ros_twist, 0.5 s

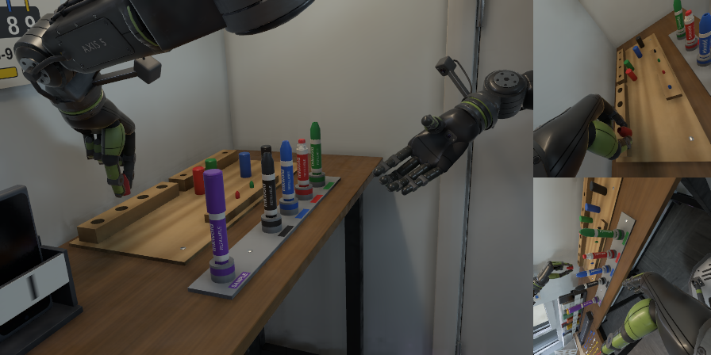R 233 114 840, -6 100 8, 61 10 -79, 96, tips 15 -12 123, 21 106 124, 4 106 125, -13 107 122, -28 104 102. L 485 457 830, 0 1 -100, -67 74 1, 6, tips 15 -31 124, 16 -59 126, 7 -45 63, -10 -43 56, -22 -42 51. Camera -161 775 1045, 70 -65 -30, -70 -71 -6

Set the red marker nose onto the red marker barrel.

right_twist: {linear: {x: -0.001, y: 0.000, z: 0.000}, angular: {x: 0.00, y: 0.00, z: 0.00}}
right_gripper: {position: 0.096}
right_thumb: {thumb_x: 0.000, thumb_y: 0.000, thumb_z: 0.000}
right_index: {index_x: 0.000, index_y: 0.000, index_z: 0.000}
right_middle: {middle_x: 0.000, middle_y: 0.000, middle_z: 0.000}
right_ring: {ring_x: 0.000, ring_y: 0.000, ring_z: 0.000}
right_little: {little_x: 0.000, little_y: 0.000, little_z: 0.000}
left_twist: {linear: {x: -0.042, y: -0.119, z: 0.037}, angular: {x: 0.00, y: 0.00, z: 0.46}}
left_gripper: {position: 0.000}
left_thumb: {thumb_x: 0.000, thumb_y: 0.000, thumb_z: 0.000}
left_index: {index_x: 0.000, index_y: 0.000, index_z: 0.000}
left_middle: {middle_x: 0.000, middle_y: 0.000, middle_z: 0.000}
left_ring: {ring_x: 0.000, ring_y: 0.000, ring_z: 0.000}
left_little: {little_x: 0.000, little_y: 0.000, little_z: 0.000}
